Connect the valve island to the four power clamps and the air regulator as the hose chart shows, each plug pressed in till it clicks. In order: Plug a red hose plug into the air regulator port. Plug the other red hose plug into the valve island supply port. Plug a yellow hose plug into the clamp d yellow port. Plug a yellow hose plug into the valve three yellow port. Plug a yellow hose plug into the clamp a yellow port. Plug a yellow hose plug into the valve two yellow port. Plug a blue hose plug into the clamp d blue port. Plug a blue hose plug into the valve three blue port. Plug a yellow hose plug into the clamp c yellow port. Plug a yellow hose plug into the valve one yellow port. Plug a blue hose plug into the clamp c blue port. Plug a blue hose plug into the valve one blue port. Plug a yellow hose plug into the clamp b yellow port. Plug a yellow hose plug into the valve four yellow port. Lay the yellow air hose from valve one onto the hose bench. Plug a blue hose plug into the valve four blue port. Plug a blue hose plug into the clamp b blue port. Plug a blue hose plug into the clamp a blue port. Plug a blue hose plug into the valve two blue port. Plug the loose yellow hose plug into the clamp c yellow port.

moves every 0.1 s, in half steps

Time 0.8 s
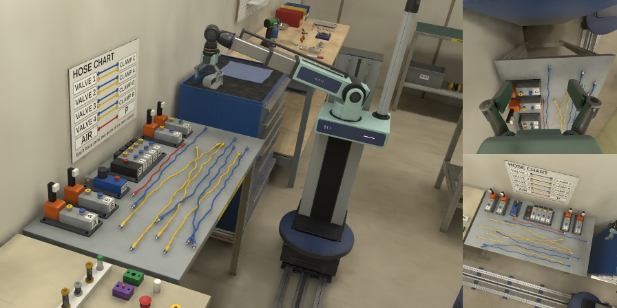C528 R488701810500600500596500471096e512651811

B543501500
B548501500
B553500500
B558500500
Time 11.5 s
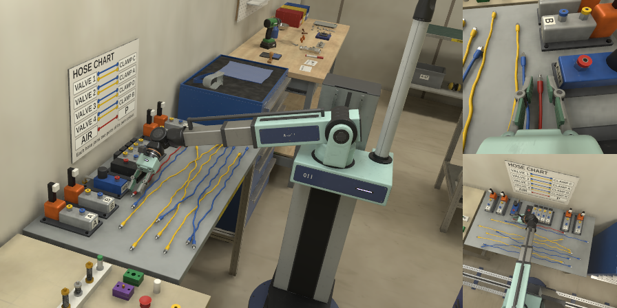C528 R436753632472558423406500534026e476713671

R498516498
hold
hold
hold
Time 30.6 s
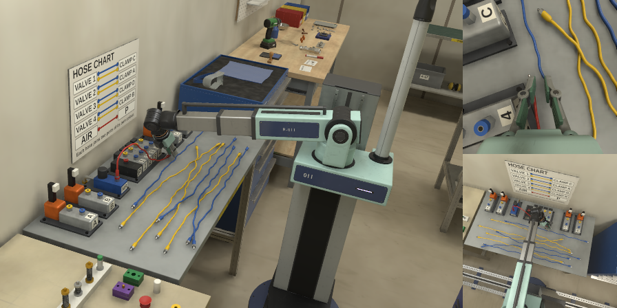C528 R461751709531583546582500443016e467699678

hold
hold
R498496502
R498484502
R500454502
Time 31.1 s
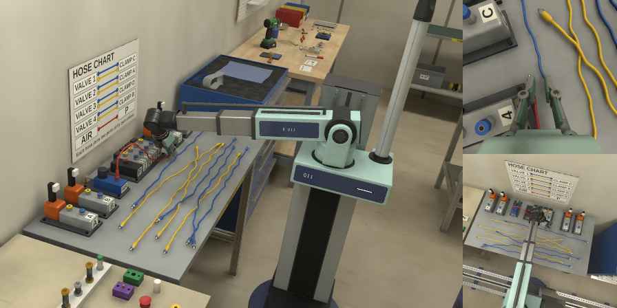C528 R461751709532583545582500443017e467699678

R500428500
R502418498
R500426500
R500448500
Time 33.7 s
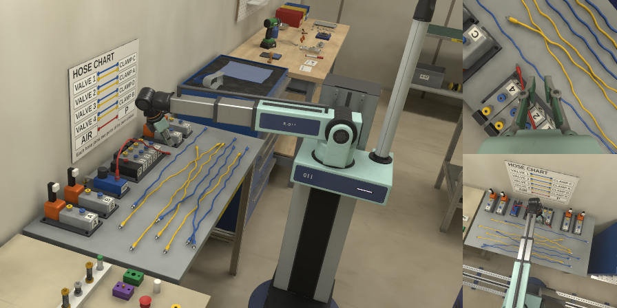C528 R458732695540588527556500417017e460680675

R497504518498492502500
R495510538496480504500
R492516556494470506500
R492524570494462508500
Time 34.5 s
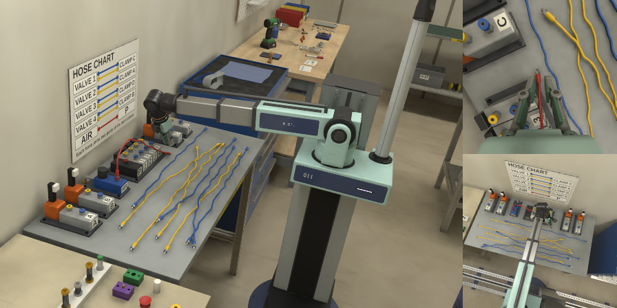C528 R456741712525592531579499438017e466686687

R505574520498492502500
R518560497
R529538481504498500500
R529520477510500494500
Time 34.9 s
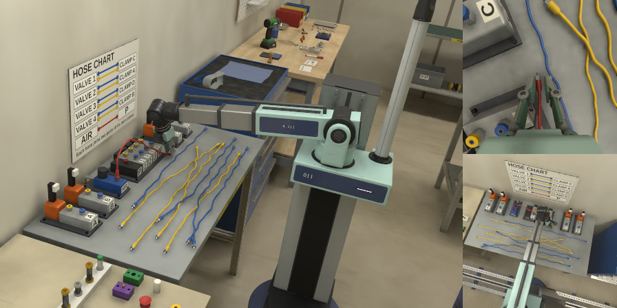C528 R460751712524591532580500440017e469695688

R517510483518500489500
R504506494520500487500
R500506498518500487500
R498506498514500490500
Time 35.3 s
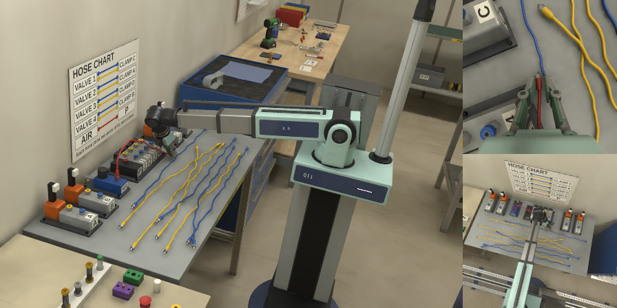C528 R461752710530586541580500440017e468698682

R500506498
R500504500506500496500
hold
R500502500
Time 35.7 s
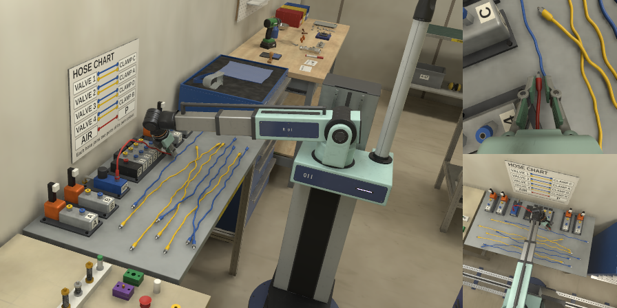C528 R461752710533584544580500440017e466700680

hold
hold
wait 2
R500500500500500500483
hold
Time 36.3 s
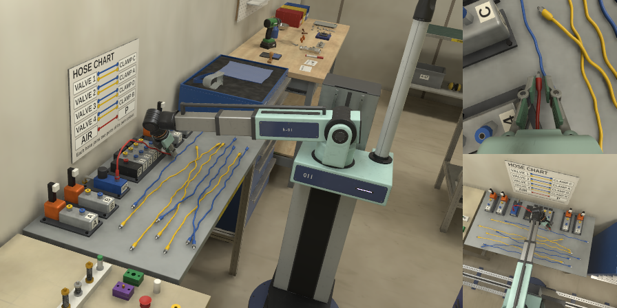C528 R461753710533583544580500440017e466701680

hold
hold
hold
hold
R500496498
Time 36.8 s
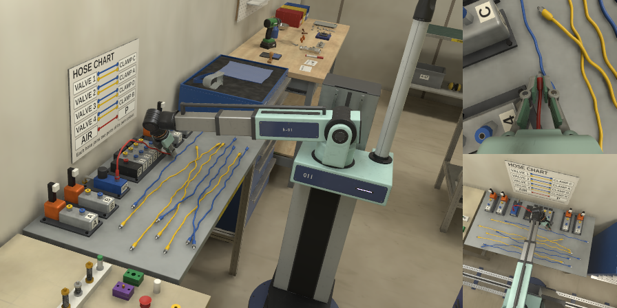C528 R461753710533583544580500440011e466701680

R498490496498502500500
R494468486494504502500
R487436474490510506500
R485410462484520513500
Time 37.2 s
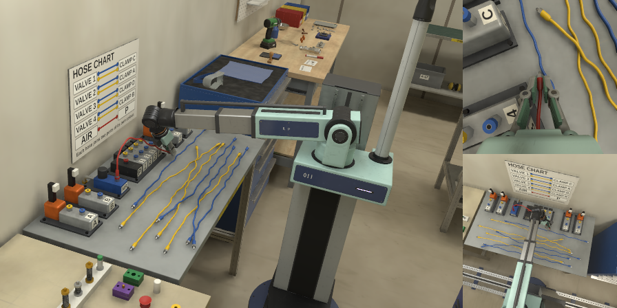C528 R460748708533585542579500439011e465696680

R486396454477530521500
R490400452471536527500
R494410450469540531500
R498426448471540535500
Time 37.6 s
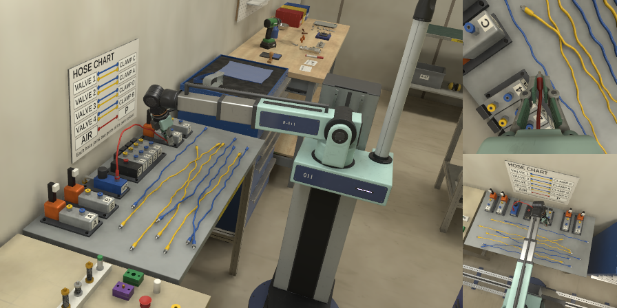C528 R458732701526594523566500425011e467678682

R500438446473542537500
R504448442475542539500
R504454436477542539500
R504462430479540541500
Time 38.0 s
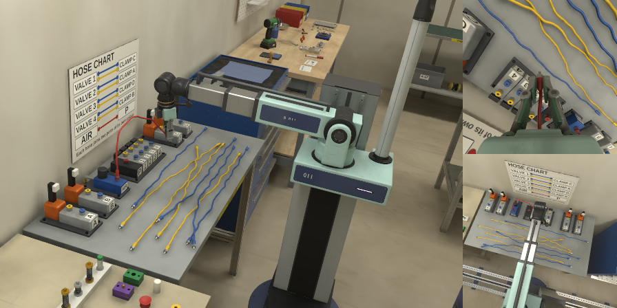C528 R458722691508600505546501411011e478667682

R504468426481540541500
R499474424483540543500
R493480424485542545500
R482486427489542544500
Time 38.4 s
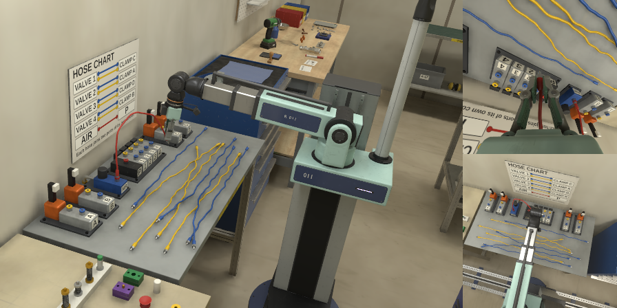C528 R458717679484599497524500403011e491663675

R468494431492542546500
R450502438496540546500
R430512448498540546500
R407522459502540546500
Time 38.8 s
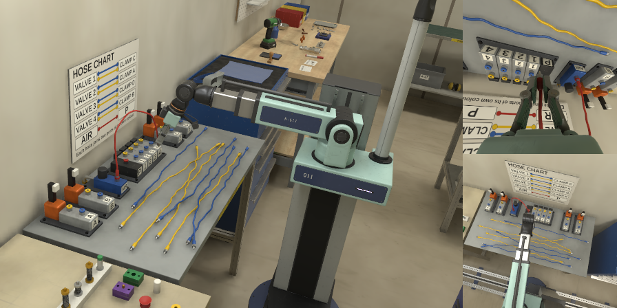C528 R451717668459591500500500400011e499667664

R383530472504540546500
R373534484505538542500
R376538496507534538500
R400544501507526528500
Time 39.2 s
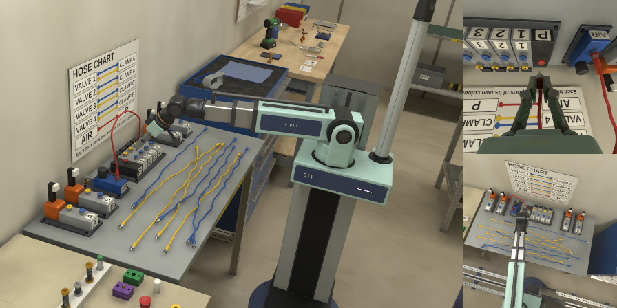C528 R431722665440579514477500403011e491677655

R436550504505516518500
R468546503
R490532502
R498518502
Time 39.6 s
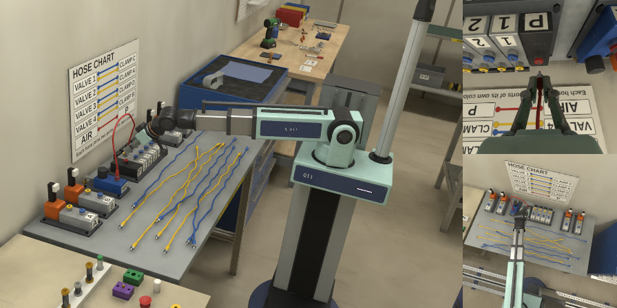C528 R423730665435573520471499404011e485686653

hold
hold
hold
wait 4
R500502500
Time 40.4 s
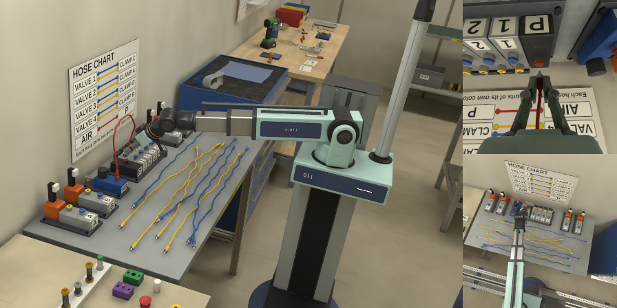C528 R423731665435573520471500404011e485686653

R500504500
R500508500
R500512500
R502516500
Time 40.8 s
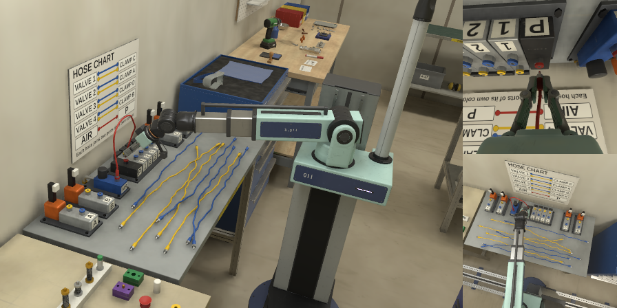C528 R423732665435573520471500404011e485687653

R502518500
R500518500
R500518500
R500514500
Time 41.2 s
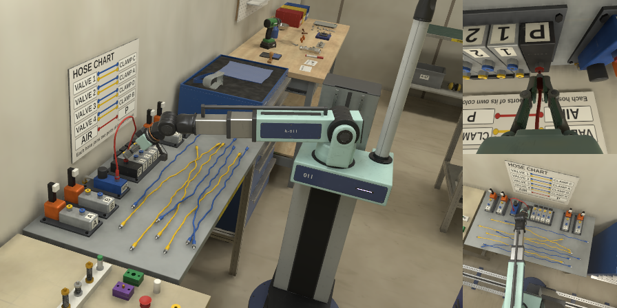C528 R424734665435573520471500404011e485690653

R500514500500500498500
hold
hold
hold
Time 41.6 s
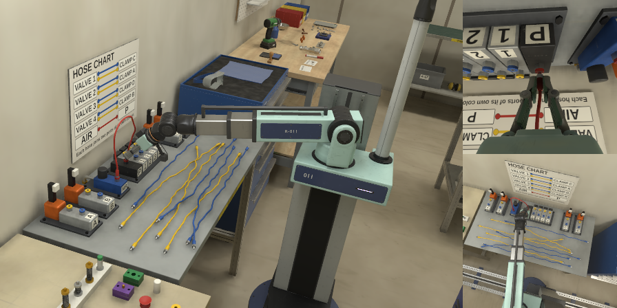C528 R424735665435573520471500404011e486690653

R496512500
R496516500
R496522500500500496500
R496528502
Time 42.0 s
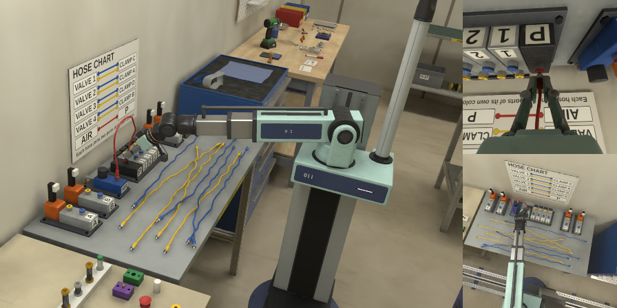C528 R424735665434572520471500404011e486690653

R496532502498500494500
R496532502498500492500
R494532502
hold
hold
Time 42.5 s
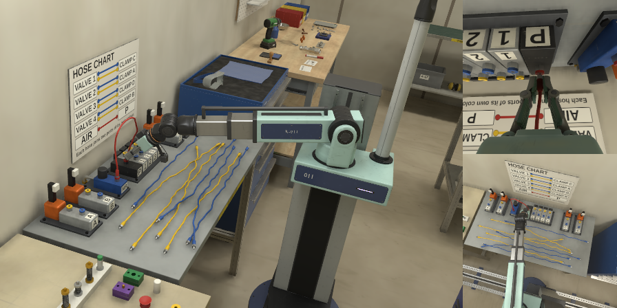C528 R424736665434573520471500404011e486691653

R494528502498500494510
R494528502498500494508
hold
R490518500
R500498500500500496500
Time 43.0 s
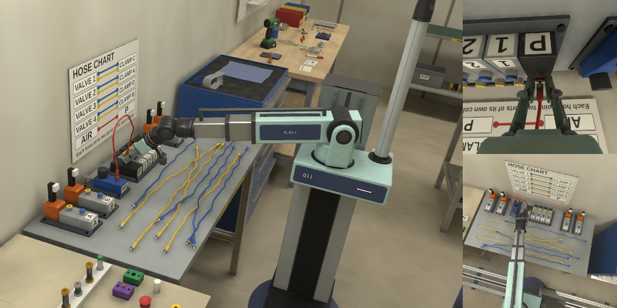C528 R423739665436574519471500404019e484693653

R502494498
R500494500500500494500
R500488500498500490500
R500486500496500486500
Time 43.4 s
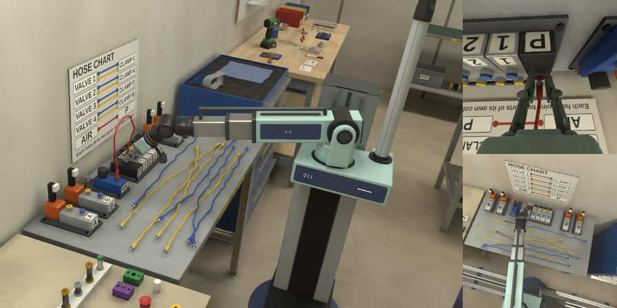C528 R423738665438576519471500404019e483691653

R500486500495500484500
R500490498496500486500
R500494500
R500498500498500494500
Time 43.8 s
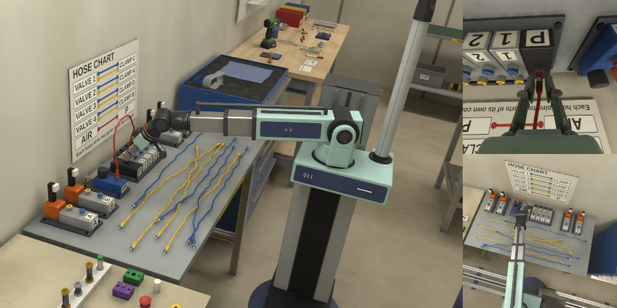C528 R423736665444581517471500404019e480687654

hold
R500500500
hold
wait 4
R500500500500500500481
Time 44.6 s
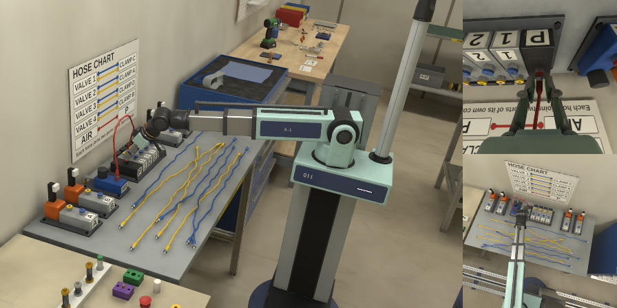C528 R423736665445582517471500404019e479687654

hold
hold
hold
hold
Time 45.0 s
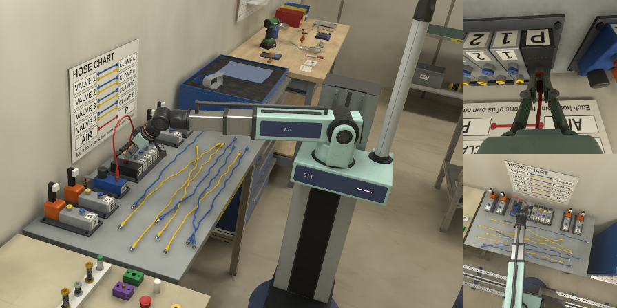C528 R423736665445582517471500404011e479687654

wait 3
R500502500
R500504500
R500510500500500498500
R500516500
R498524500498500496500
R498528500
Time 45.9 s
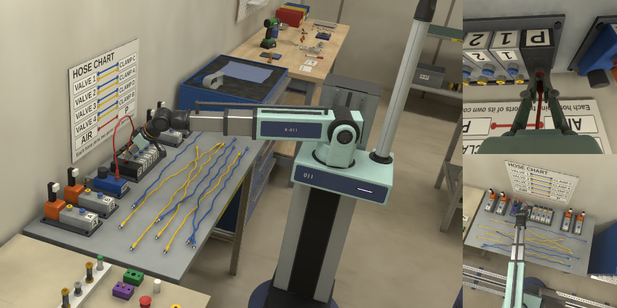C528 R423736665444581517471500404011e479687654

R498530500498500494500
R498532500
hold
R498528500
R498522500
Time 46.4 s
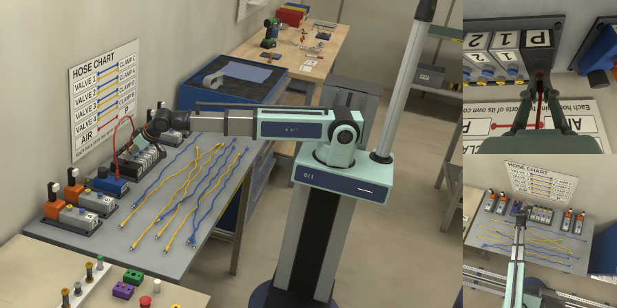C528 R423737665444581517471500404011e479688654

R500514500500500494500
R500508500500500496500
R500504500
hold
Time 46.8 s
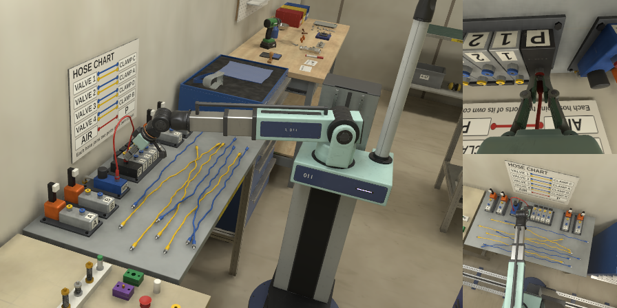C528 R423737665444581517471500404011e480688654

R500502500
hold
hold
R500502500500502500510
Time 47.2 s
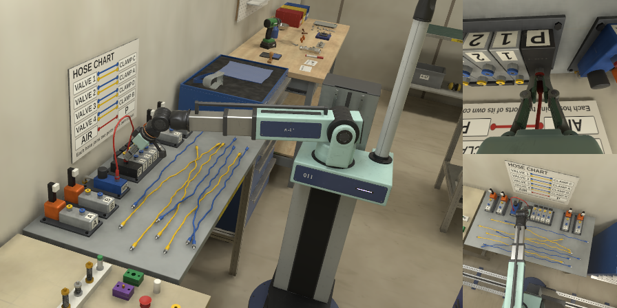C528 R423737665445582517471500404011e479687654

R500504500500502500508
hold
hold
R500500500
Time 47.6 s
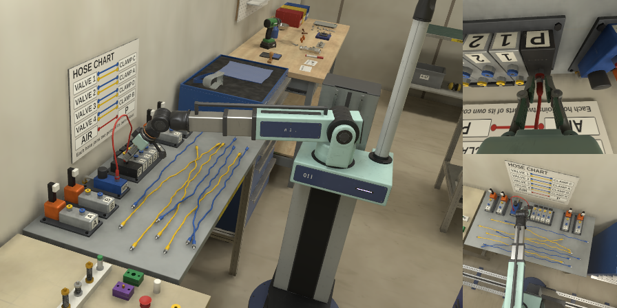C528 R423737665445582517471500404019e479688654

hold
R500498500
R500496500
R500494500
